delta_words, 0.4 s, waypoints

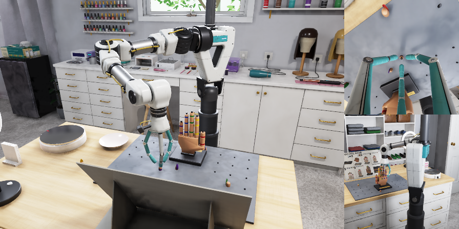R -52 562 831, 0 100 0, -19 0 98, 28, tips 0 -20 200, 18 10 199, -17 10 199. Base. Camera 611, 0 40 92, 100 1 0

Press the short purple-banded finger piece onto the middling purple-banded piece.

R down 25 close 9t500505500i496498500m504498500 B500500500
